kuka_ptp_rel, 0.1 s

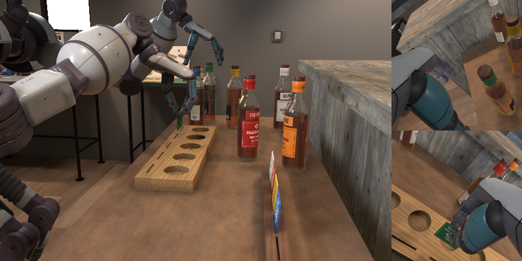R joints 93 53 -49 124 47 -95 59, 710 -220 133, 4 -1 -100, 99 -9 4, 0, tips 22 47 153, 30 65 154, 5 64 154. L joints 90 38 -22 107 44 -109 29, 781 287 238, 0 0 -100, -100 0 0, 119, tips 21 14 152, 30 -130 154, 6 -130 154. Torso joints 355. Camera 765 -1247 335, -1 97 -25, 100 1 0

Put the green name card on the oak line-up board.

R: PTP_REL {A1 0.23, A2 -1.57, A3 -1.00, A4 0.37, A5 -0.99, A6 -1.07, A7 1.32}
L: PTP_REL {A1 -0.09, A2 0.01, A3 0.00, A4 0.02, A5 -0.01, A6 0.05, A7 0.00}
